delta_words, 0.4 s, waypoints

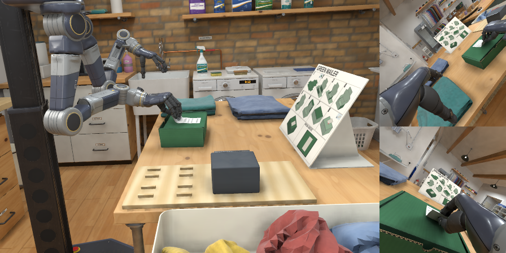R -64 321 1283, 62 78 -4, 76 -62 -17, 0, tips 14 43 122, 20 52 125, 4 53 125, -12 45 120, -28 50 109. L -190 200 1657, 23 97 -9, -90 25 37, 96, tips 15 12 123, 21 -105 124, 4 -106 125, -13 -107 122, -28 -105 102. Base. Camera 1283, -1 28 96, 100 5 0

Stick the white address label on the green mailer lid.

R left 2 down 6 tipnear 1 tipleft 1t505516493i499485493m500492496r501499500 L right 0t500500500i500501500m500501500l500500500 B500500500
